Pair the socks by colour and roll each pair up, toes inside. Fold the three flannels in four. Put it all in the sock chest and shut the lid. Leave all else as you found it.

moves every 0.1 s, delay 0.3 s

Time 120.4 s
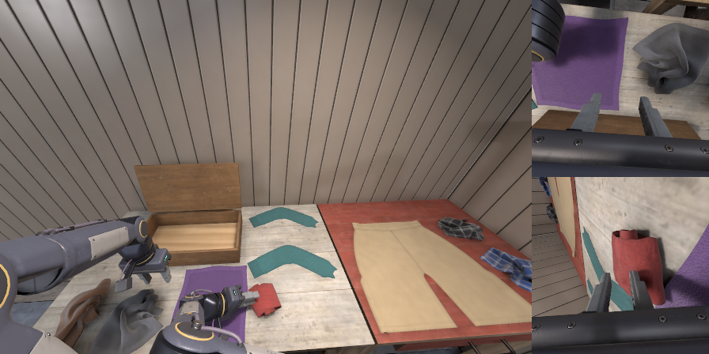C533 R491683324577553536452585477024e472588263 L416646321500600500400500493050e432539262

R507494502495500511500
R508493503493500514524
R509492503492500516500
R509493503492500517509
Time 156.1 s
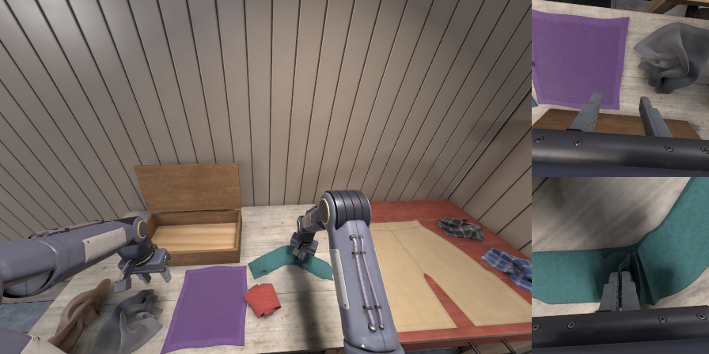C533 R542695370500600500412500548003e545573324 L416646321501600500400501493051e429539260

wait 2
R501496499500500501500
R503492498501500502500
R505488496502500504500
R507486494502500505500
R509487493502500505500
R510491492502501504500
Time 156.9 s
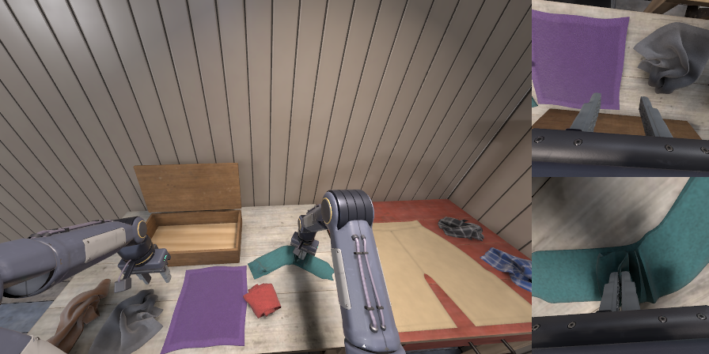C533 R542694370499600501412499548003e547571323 L416646321501600500400501493051e429539260

R511494491502500504500
R513494491503500504500
R515494490503500505500
R514496489502500505500
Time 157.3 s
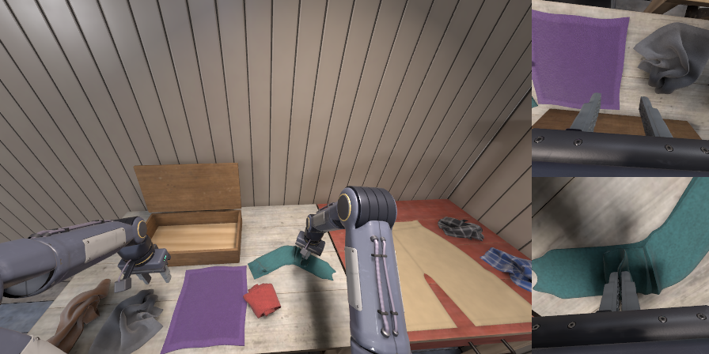C533 R545689367492600504413491548003e554567319 L416646321501600500400501493051e429539260

R515497489502500504500
R515498489502500504500
R514498490503500505500
R513500490503500505500
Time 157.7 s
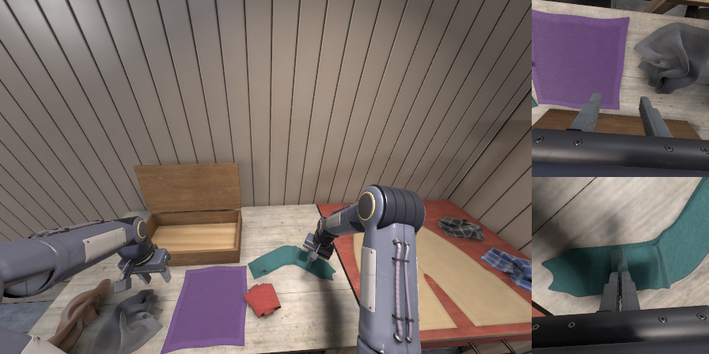C533 R551687363486599507414484548003e564564316 L416646321501600500400501493051e429539260

R514502490503500505500
R513503490503500505500
R513505491503500506500
R512506490503500506500
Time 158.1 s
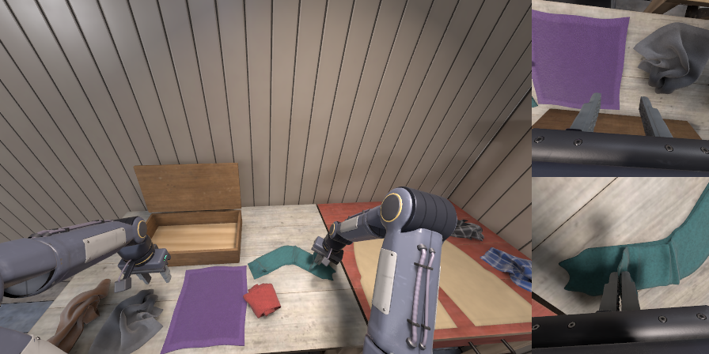C533 R557687359479597511415476547003e574563311 L416646321501600500400501493051e429539260

R511507492503500505500
R509506493502500504500
R507505494502500503500
R504503495502500502500
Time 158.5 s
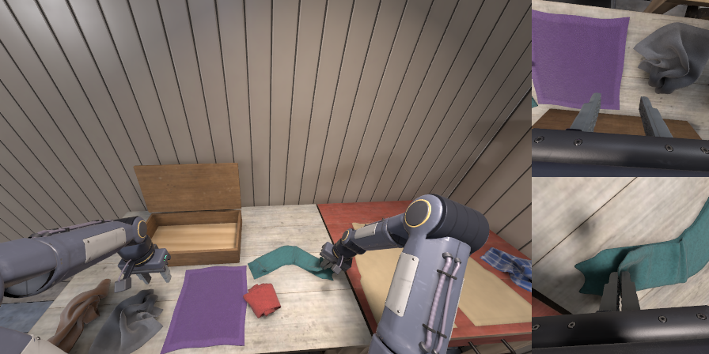C533 R563689356472595515417468546003e586566307 L416646321501600500400501493051e429539260

R502502497
R501500498500500501500
hold
hold
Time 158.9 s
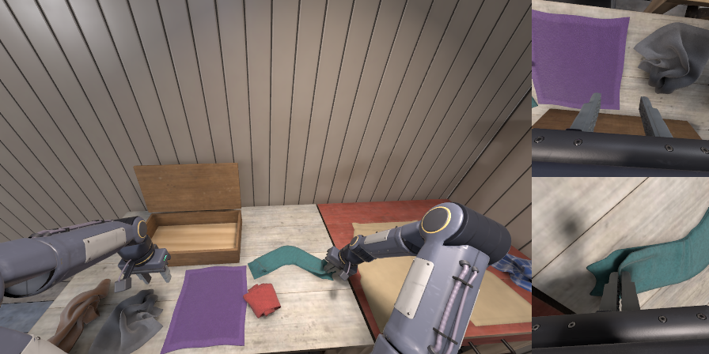C533 R566691354467593518419463545003e593569305 L416646321501600500400501493051e429539260

hold
R500501499
R502503498501500502500
R504505497502500503500
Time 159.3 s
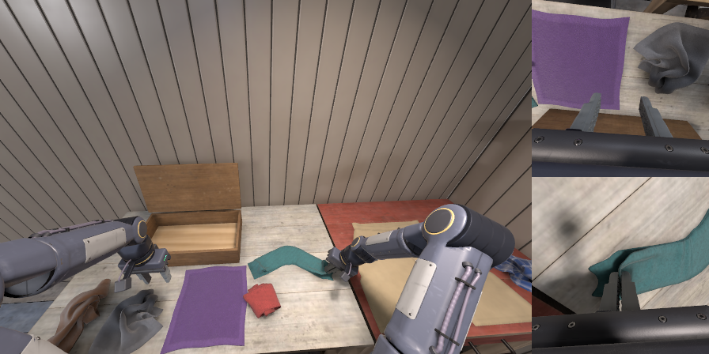C533 R566691353467593518419462545003e594569305 L416646321501600500400501493051e429539261

R506506497503500504500
R505505497503500504500
R504504497502500504500
R503503497502500503500
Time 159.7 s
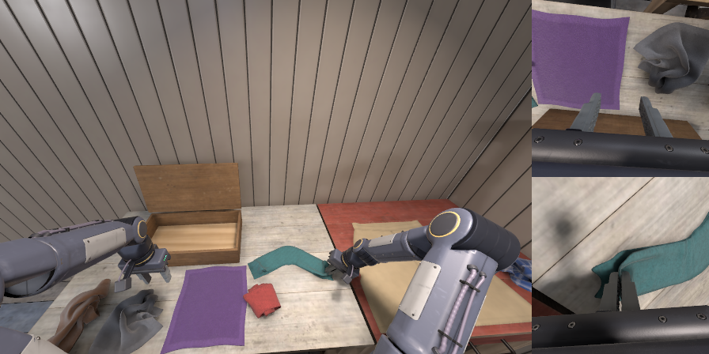C533 R567693353464591520420459544003e596571304 L416646321501600500400501493051e429539261

R502502498
R501501499501500501500
hold
hold
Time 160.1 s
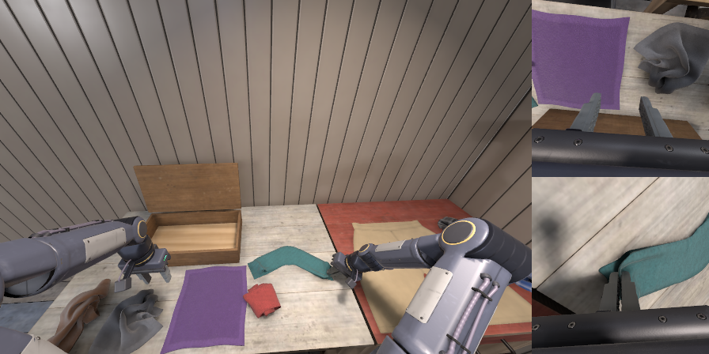C533 R569695352460589522422454543003e603575301 L416646321501600500400501493051e429539261

hold
R499499499500500500513
hold
R500499499
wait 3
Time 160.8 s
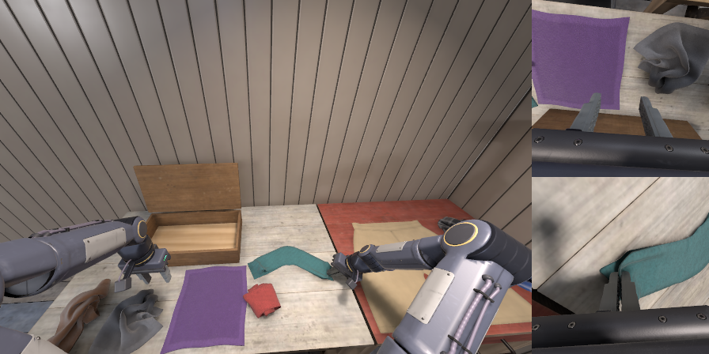C533 R569696352459588523422453542003e604576301 L416646321501600500400501493051e429539261

R501499498500500500504
R503499497
R505499496500500499500
R506497496499500497500
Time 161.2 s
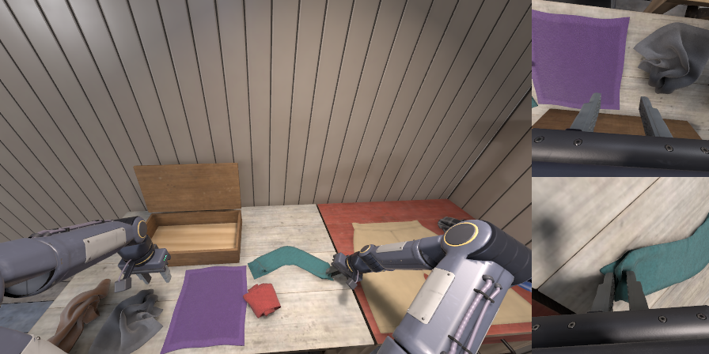C533 R569696352459588523422453542016e604576301 L416646321501600500400501493051e429539261

R507495496497500495504
R507493496495500493500
R506492498495500491505
R502489500495500490500
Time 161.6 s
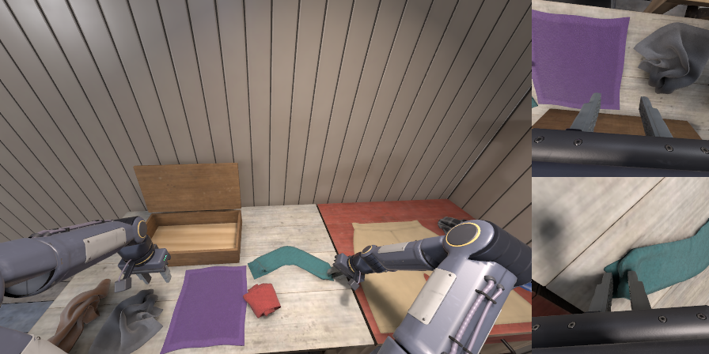C533 R571695351461589522422455543020e603575300 L415646321501600500400501493051e429539261

R498488501494500490504
R496488503494500490500
R495491505494500490503
R495493505495500490500
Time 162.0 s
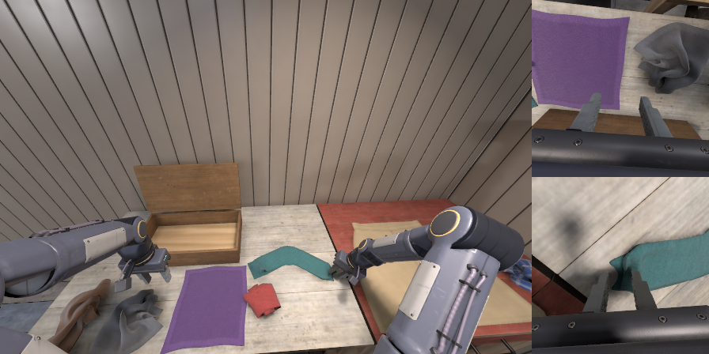C533 R573692350471595516417467545029e593568303 L416646321501600500400501493051e429539261

R495496505496500491500
R494499504497500494500
R494500503498500496500
R496501502498500497500
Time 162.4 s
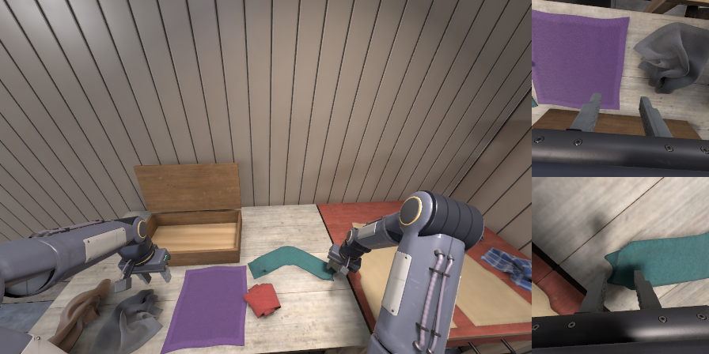C533 R572688352486599507414484548036e578562308 L416646321501600500400501493051e429539260

R497500502
R498500501500500499500
hold
hold
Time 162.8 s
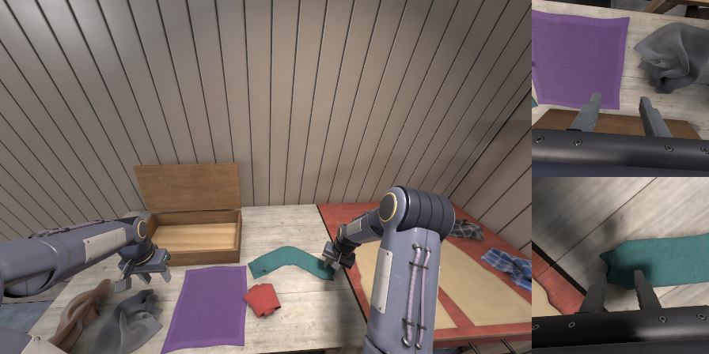C533 R570688354493600504413492548036e571562312 L416646321501600500400501493051e429539260

hold
R501504499500500500503
R501508499500500500506
R501513499499500499500
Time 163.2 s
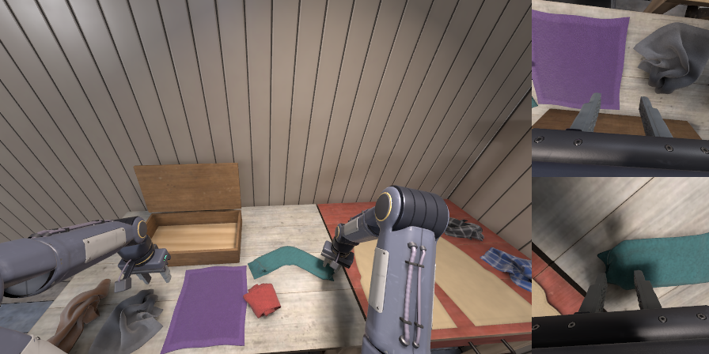C533 R569688354494600503413493548036e570562312 L416646321501600500400501493051e429539260

R501515499
R501515499
R501511499
R500507499
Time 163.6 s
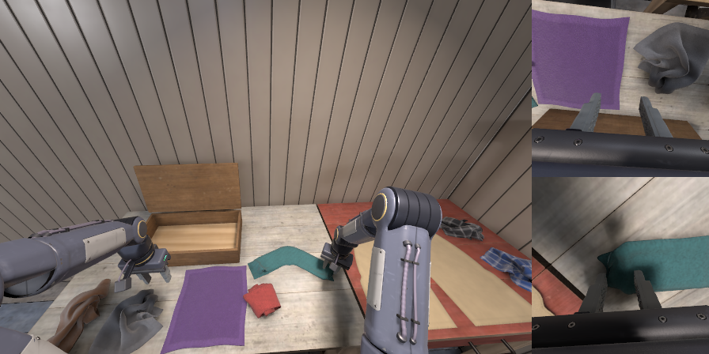C533 R569693354495600502413494548041e570565314 L416646321501600500400501493051e429539260

R500504500
hold
hold
hold
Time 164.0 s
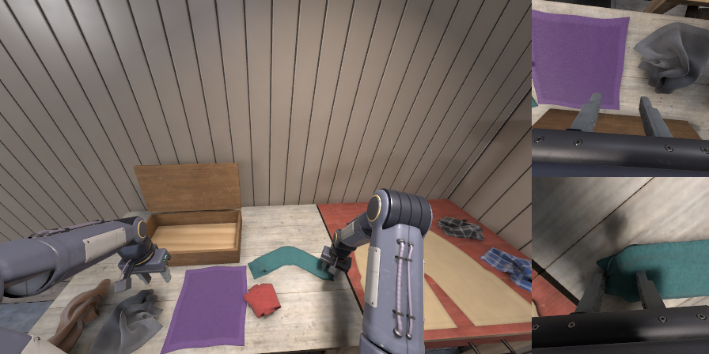C533 R570697354495600502413494548042e570568317 L416646321501600500400501493051e429539260

R500500499
hold
R500501499
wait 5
R499501499500499500493
R498501500
R496501501500500500490
R496500501500500500493
R496500501500500500490
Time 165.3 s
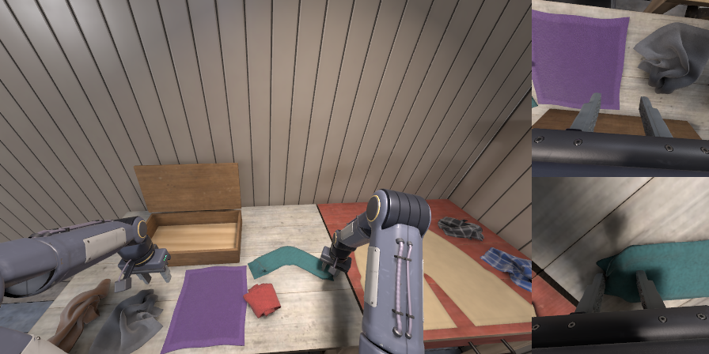C533 R570698354495600502412494548041e570569318 L416646321501600500400501493051e429539261

R496501501
R496501501500500500492
R496500501
R497500501500500500493
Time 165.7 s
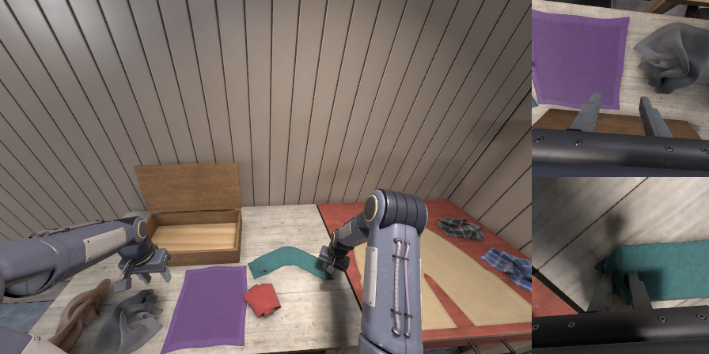C533 R568698355495600502412494548022e569569318 L416646321501600500400501493051e429539261

R496501501500500500493
R497501501
hold
R499500500
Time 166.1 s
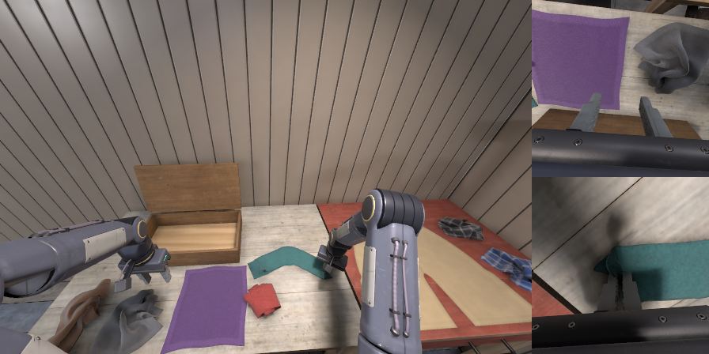C533 R567697356495600502412494548005e568569319 L416646321501600500400501493051e429539261

hold
hold
R499498499499500498500
R499495500498500496500
R498491501497500493500
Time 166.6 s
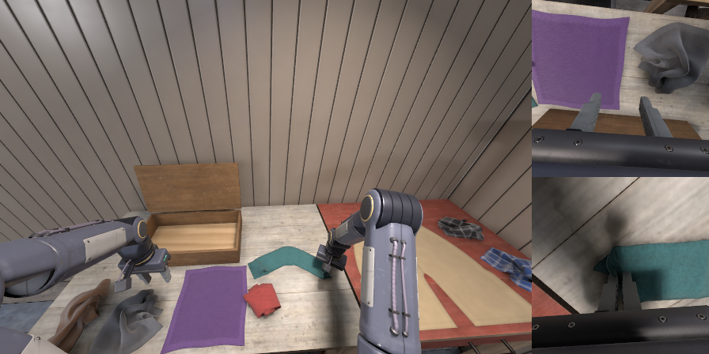C533 R566697356495600502412494548005e567569319 L416646321501600500400501493051e429539261

R497487502496500491495
R495486502495500490500
R495487502495501490500
R495489502495501491500
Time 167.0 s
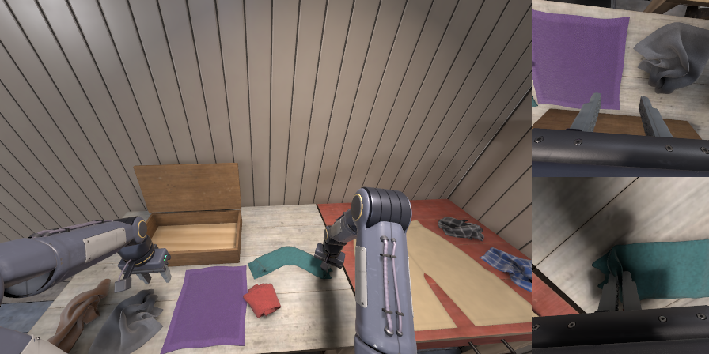C533 R565695357502600499412502548005e561568319 L416646321501600500400501493051e429539260

R495491502495500492500
R497493502497500494500
R497495501498500495500
hold
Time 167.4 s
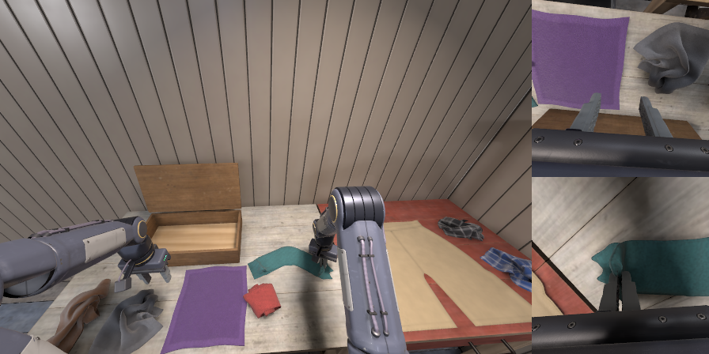C533 R563690358516598492414518548003e548567320 L416646321501600500400501493051e429539260

hold
hold
hold
hold
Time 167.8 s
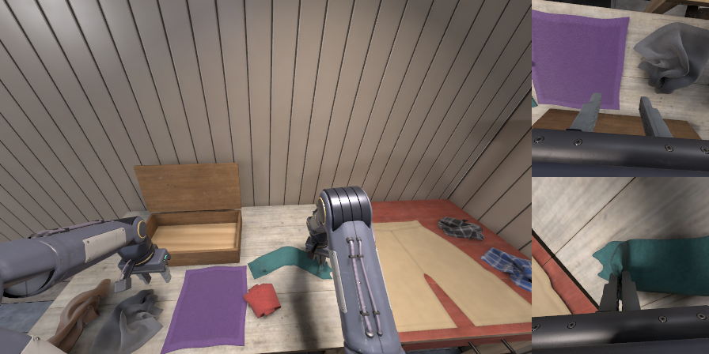C533 R562688359521597489415524547003e542568320 L416646321501600500400501493051e429539260

R500499499
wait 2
R499500499498500497500
R498500500496499494500
R495501502494499490500
R494501503493500487500
R492502503492500485500
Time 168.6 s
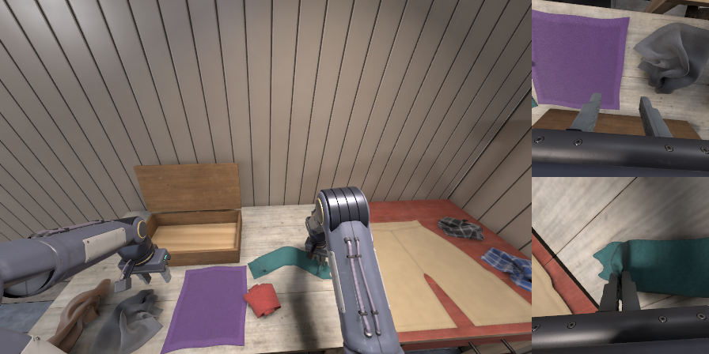C533 R562689359524596487416527547003e541568320 L416646321501600500400501493051e429539260

R492503504491500484500
R492506504491499484500
R492507504492499484500
R492508503493500486500
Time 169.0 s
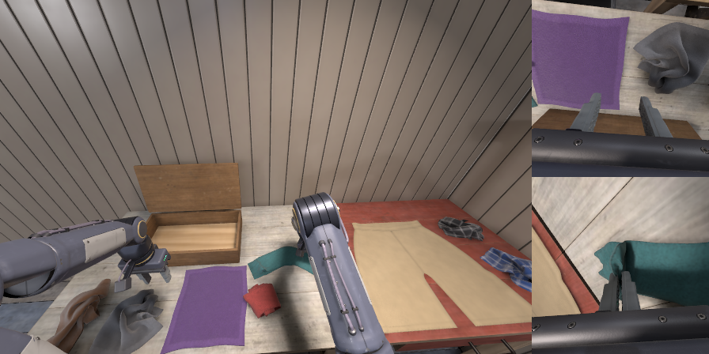C533 R559689360541588477423547542003e529576323 L416646321501600500400501493051e429539260

R493508503494500488500
R495507502495500491500
R496506501496500493500
R498503500
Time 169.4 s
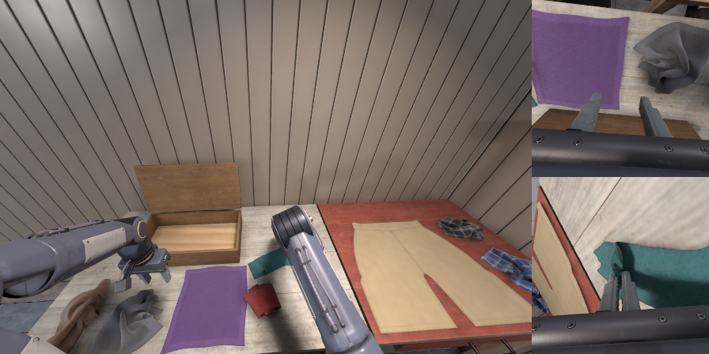C533 R555693362559574468435567535003e518591327 L416646321501600500400501493051e429539260

hold
hold
hold
hold
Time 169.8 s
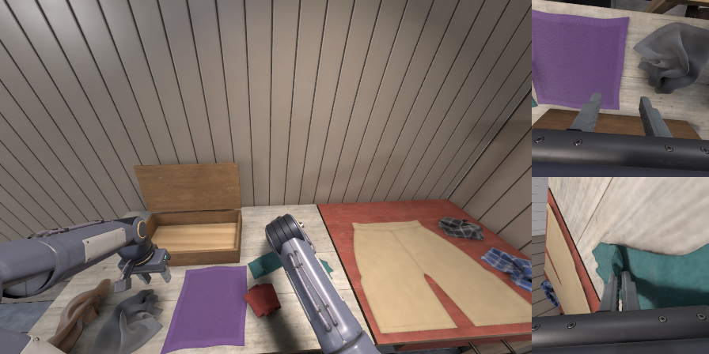C533 R554695363565567464441574532003e514600328 L416646321501600500400501493051e429539260

R501500500
R502500500
hold
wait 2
R501499499500500500518
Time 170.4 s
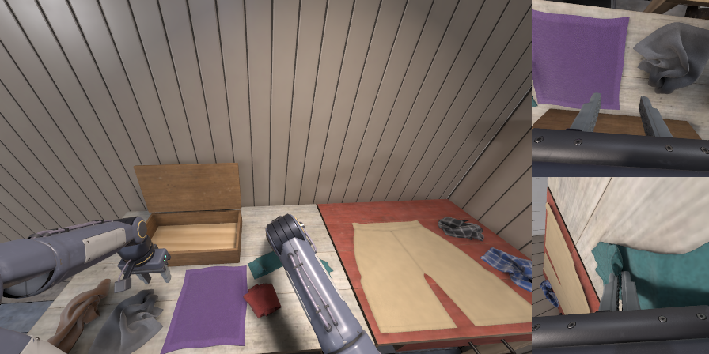C533 R554695363565567464441574532003e514600328 L416646321501600500400501493051e429539260

hold
R501498499
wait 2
R499502500
hold
R497502500
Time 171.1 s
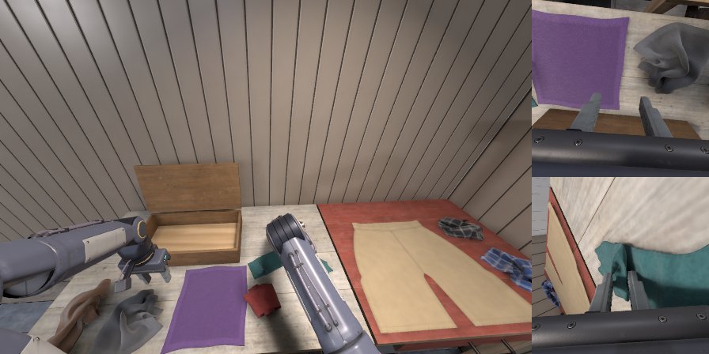C533 R554694363565567464441574532020e514600328 L416646321501600500400501493051e429539260

R495502501501500502500
R493503503503500505500
R493503503505500509500
R493502503507500513500
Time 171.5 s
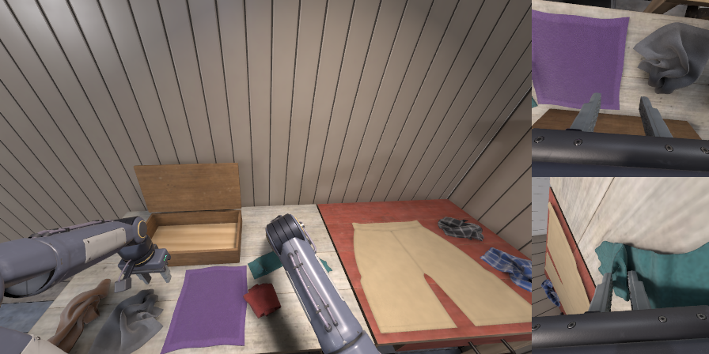C533 R554694363565567464441574531020e514600328 L416646321501600500400501493051e429539261

R493499503508500515503
R493495503508501513500
R494489503506501511504 L501499499
R495484502505500509500
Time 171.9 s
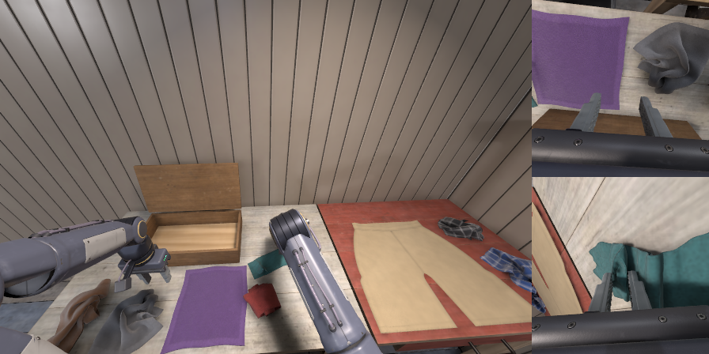C533 R551694365556577470432563537021e516595328 L416646321501600500400501493051e429539260

R497484501505500509504
R500488499507500511500
R506491496508500514503
R512494493508500515500
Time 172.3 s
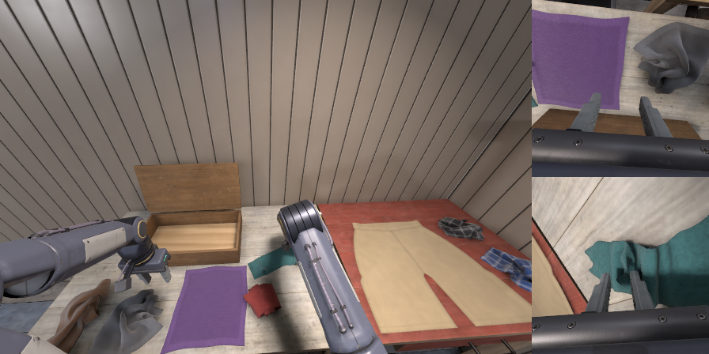C533 R548689366543587477424549542029e522584325 L416646321501600500400501493051e429539260

R517495491507500515500
R519496489507500513500
R518497489506500511504
R515498490505500508500
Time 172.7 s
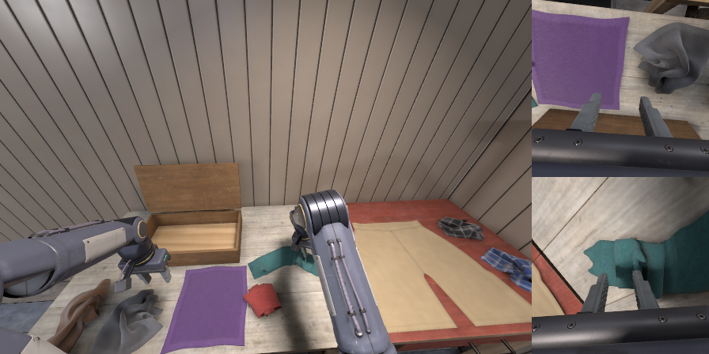C533 R551686365525596487416528546032e532572321 L416646321501600500400501493051e429539260

R511499494503500505500
hold
hold
hold
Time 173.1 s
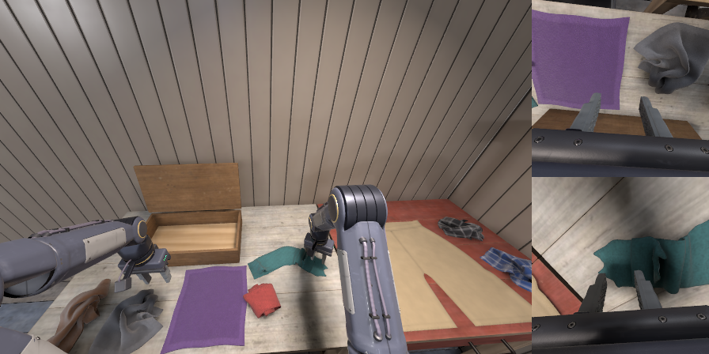C533 R558685361511599495413512548036e547564318 L416646321501600500400501493051e429539260

R500499498
hold
hold
R502504499501500501500
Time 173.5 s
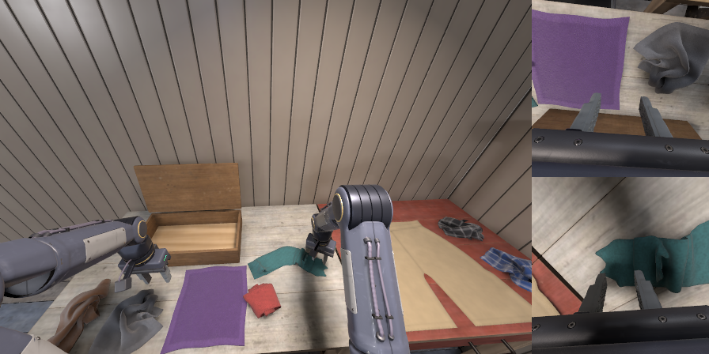C533 R559685361510599495413511548036e549564317 L416646321501600500400501493051e429539260

R503509498501500503497
R504514496502500504500
R504517496503500505500
R503517497503500505500
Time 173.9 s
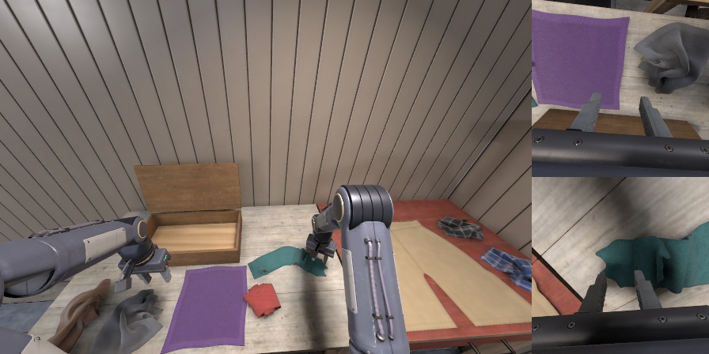C533 R559686360509600496413510548036e549564317 L416646321501600500400501493051e429539260

R502515498502500505500
R500512499
R500510499
R500506499
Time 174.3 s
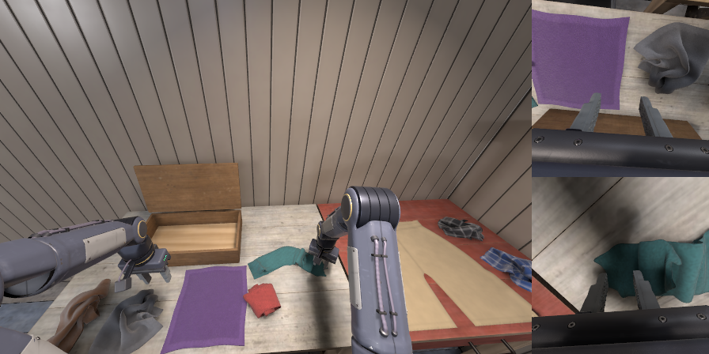C533 R560693359502600499412502548033e555567319 L416646321501600500400501493051e429539260

R500504499
hold
hold
hold
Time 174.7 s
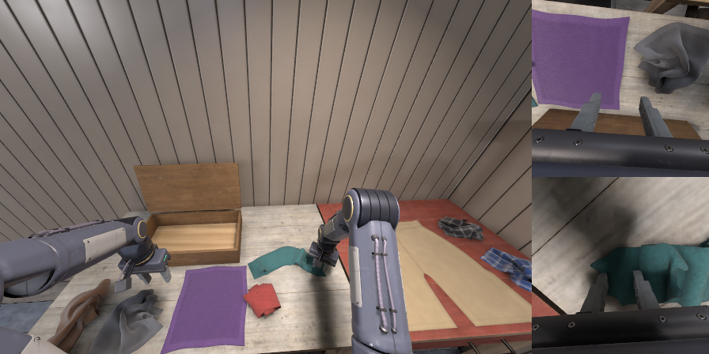C533 R560697359500600499412500548033e558570321 L416646321501600500400501493051e429539260

hold
hold
R500500499
R500501499
hold
R500501499
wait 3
R500502499500500500495
R501501499
R502501498500500500490
R503502497
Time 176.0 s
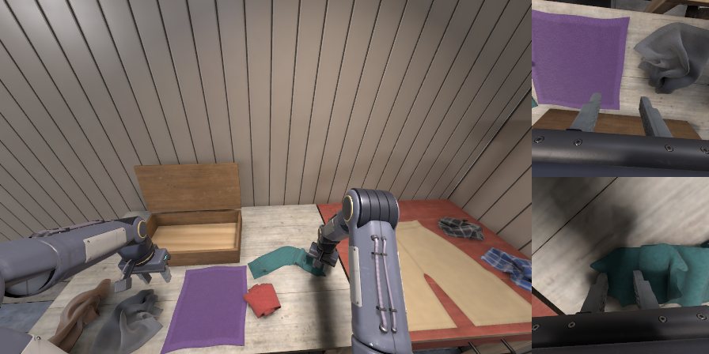C533 R560698359500600500412500548033e558570322 L416646321501600500400501493051e429539261

R503501497500500500490
R503501497500500499494
R504501497500500499490
R504501497
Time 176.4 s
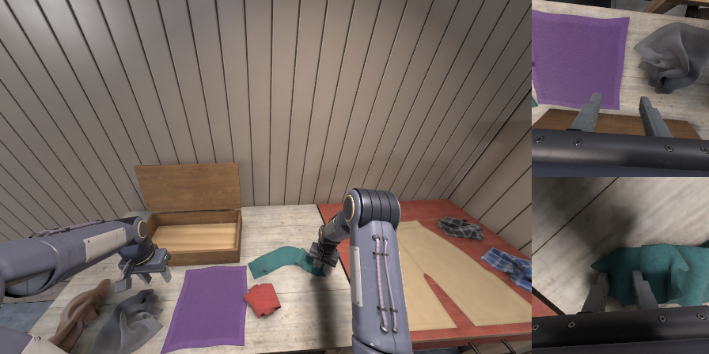C533 R561698359499600500412499548024e558570322 L416646321501600500400501493051e429539261

R504502498500500500490
R504501497500500500490
R506501496500501500493
R505502497500501500493
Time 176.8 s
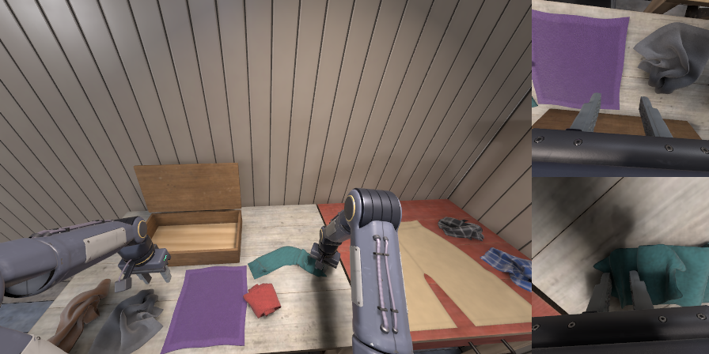C533 R562698358500600500412500548019e559570322 L416646321501600500400501493051e429539261

R503502498500500500493
hold
hold
hold
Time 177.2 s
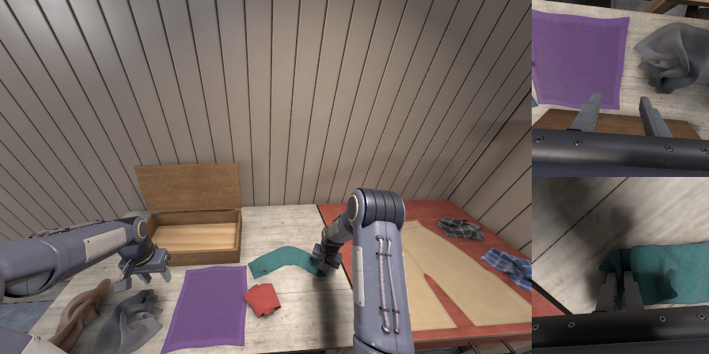C533 R563698358499600500412499548005e560570321 L416646321501600500400501493051e429539261

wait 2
R502500498499500499500
R503497498
R504495497
R506492496500500499500
R507492495
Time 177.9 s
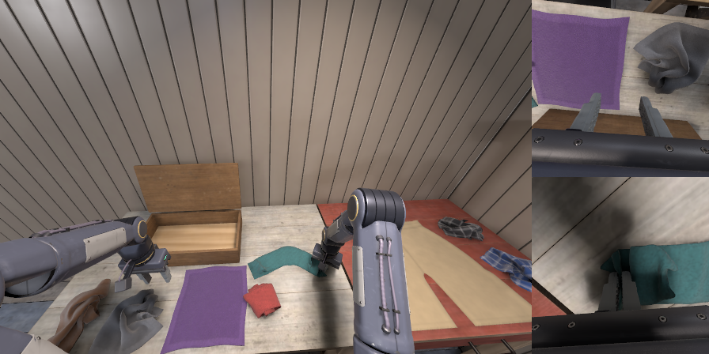C533 R564698357500600500412500548004e560570321 L416646321501600500400501493051e429539261

R506494496
R505497496
R504498497
hold
